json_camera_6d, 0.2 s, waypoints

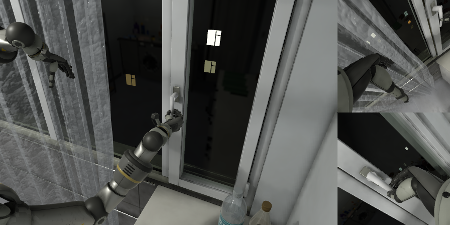R 17 -3 969, -14 -53 84, 99 -1 16, 9, tips 12 27 104, 17 48 105, 3 49 106, -11 49 102, -23 44 92. L -388 -117 842, -2 86 50, -39 46 -80, 81, tips 13 10 103, 18 -89 104, 3 -89 105, -11 -90 102, -24 -88 86. Camera 1849, 2 -86 -50
{"right": {"position": [0.017, -0.003, 0.969], "rotation": [0.075, -0.849, -0.522, 0.987, -0.013, 0.162], "gripper": 0.009, "thumb": [0.012, 0.027, 0.104], "index": [0.017, 0.048, 0.105], "middle": [0.003, 0.049, 0.106], "ring": [-0.011, 0.049, 0.102], "little": [-0.023, 0.044, 0.092]}, "left": {"position": [-0.388, -0.117, 0.842], "rotation": [0.919, 0.211, -0.332, -0.393, 0.457, -0.798], "gripper": 0.081, "thumb": [0.013, 0.010, 0.103], "index": [0.018, -0.089, 0.104], "middle": [0.003, -0.089, 0.105], "ring": [-0.011, -0.090, 0.102], "little": [-0.024, -0.088, 0.086]}}

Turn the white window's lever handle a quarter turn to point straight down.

{"right": {"position": [0.014, -0.004, 0.971], "rotation": [0.075, -0.851, -0.520, 0.985, -0.017, 0.169], "gripper": 0.000, "thumb": [0.012, 0.029, 0.103], "index": [0.018, 0.048, 0.105], "middle": [0.003, 0.049, 0.105], "ring": [-0.011, 0.049, 0.102], "little": [-0.023, 0.044, 0.092]}, "left": {"position": [-0.389, -0.117, 0.843], "rotation": [0.919, 0.210, -0.333, -0.393, 0.457, -0.798], "gripper": 0.081, "thumb": [0.013, 0.010, 0.103], "index": [0.018, -0.089, 0.104], "middle": [0.003, -0.089, 0.105], "ring": [-0.011, -0.090, 0.102], "little": [-0.024, -0.088, 0.086]}}
